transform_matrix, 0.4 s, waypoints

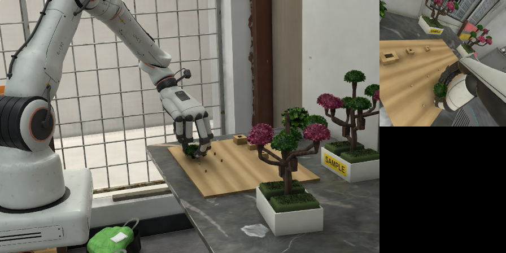R 479 368 38, 0 0 -100, 54 -84 0, 46, tips 22 32 177, 33 100 178, 8 99 178, -14 58 90, -30 56 81. Base. Camera 289 -1169 544, 11 96 -27, 99 -13 -6
matrix: 0.844 0.536 -0.001 0.479 0.536 -0.844 -0.001 0.368 -0.002 0.000 -1.000 0.038; gripper: 0.046; thumb: 0.022 0.032 0.177; index: 0.033 0.100 0.178; middle: 0.008 0.099 0.178; ring: -0.014 0.058 0.090; little: -0.030 0.056 0.081
base: 0.000 0.000 0.000

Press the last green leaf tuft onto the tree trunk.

matrix: 0.853 0.522 -0.002 0.483 0.522 -0.853 -0.001 0.355 -0.002 0.000 -1.000 0.064; gripper: 0.031; thumb: 0.022 0.048 0.174; index: 0.033 0.093 0.177; middle: 0.008 0.091 0.176; ring: -0.014 0.059 0.083; little: -0.030 0.058 0.075
